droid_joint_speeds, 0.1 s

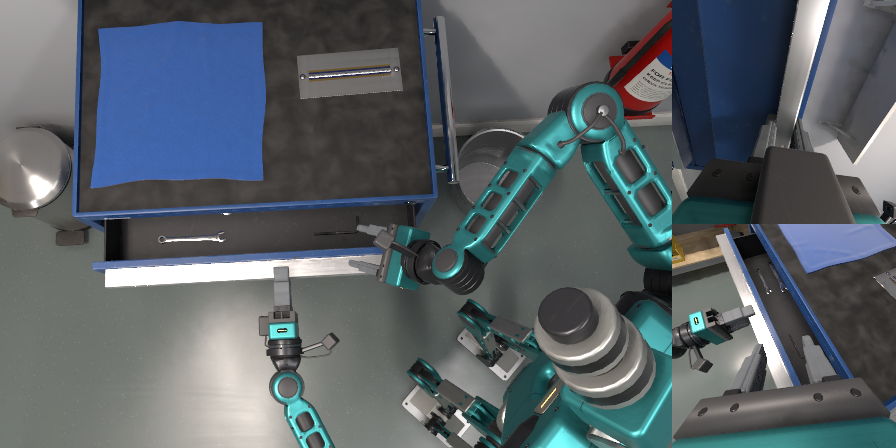R joints 108 16 -98 114 -120 75 74, 461 48 221, 65 22 -73, 46 -87 16, 51. L joints 13 38 -21 96 122 -25 9, 550 171 97, 71 -71 0, 0 0 100, 24. Torso joints 180. Camera 383 209 1284, 13 -15 -98, -74 -67 0

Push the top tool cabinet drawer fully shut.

[0.00, 0.00, 0.00, 0.00, 0.00, 0.00, 0.00, 0.46, 0.56, -0.34, -0.43, -0.42, -0.29, 0.16, 0.20, 1.00, 0.000]
